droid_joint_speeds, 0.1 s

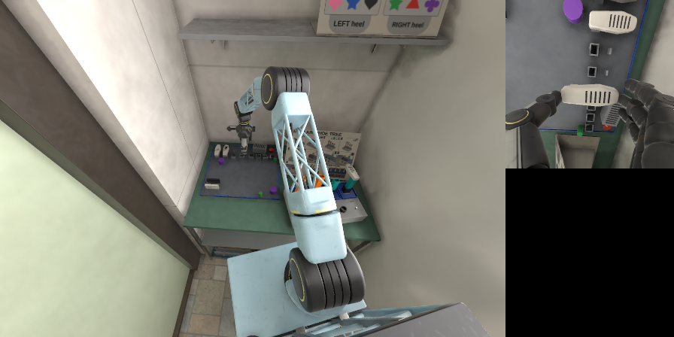R joints 3 56 11 77 -13 47 26, 872 43 140, 3 -1 -100, 97 -25 3, 97, tips 0 -61 175, 30 69 178, 0 60 178, -30 68 178. Torso joints 605. Base. Camera 15 187 952, 62 -14 -77, -22 -98 0

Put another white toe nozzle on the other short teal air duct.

[0.31, -0.40, 0.03, 0.69, -0.01, -0.30, -0.28, 0.46, 0.000, 0.000, 0.000, 0.000, 0.000, 0.000, 0.000, 0.000, 0.000, 0.000, 0.000, 0.000, 0.000, 0.000, 0.000, 0.00]
